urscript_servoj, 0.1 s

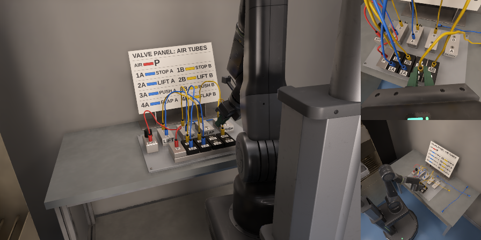R joints 8 15 118 59 27 -87, 430 3 129, 55 32 -78, 51 -86 1, 13. Torso joints 465. Base. Camera -451 244 523, 92 -9 -38, -13 -99 -7
servoj([0.1327, 0.2587, 2.0557, 1.0258, 0.4681, -1.5247])
rq_move(225)
set_torso([0.465])
set_base([0.000, 0.000, 0.0000])

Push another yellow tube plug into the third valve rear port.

servoj([0.1159, 0.3725, 2.0155, 1.2243, 0.4387, -1.7203])
rq_move(255)
set_base([0.000, 0.000, 0.0002])
